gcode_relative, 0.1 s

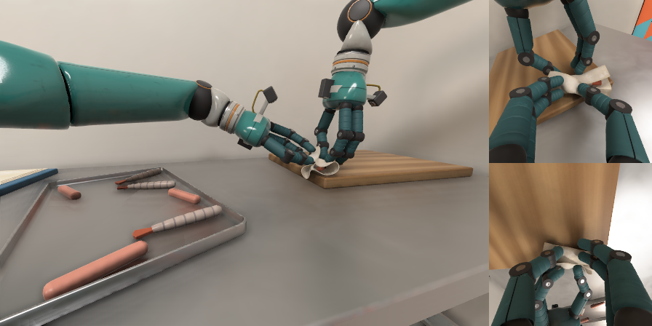R 489 -304 898, 4 13 -99, -99 15 -2, 21, tips 0 -20 146, 12 19 147, -12 19 147. L 504 -259 894, -34 -83 -45, -84 48 -25, 21, tips 0 19 145, 12 -18 146, -12 -18 146. Base. Head -18 12. Camera 184 -29 959, 93 -30 -21, -31 -95 0

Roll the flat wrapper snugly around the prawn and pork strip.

T1 G91 G1 X0.0 Y0.0 Z0.0 A0.0 B0.0 C0.0 S22.9
T1 M100 (middle) 0.0 -1.0 -1.3
T2 G91 G1 X0.6 Y0.8 Z1.1 A0.0 B0.0 C0.0 S21.7
T2 M100 (middle) 0.0 -0.9 0.3
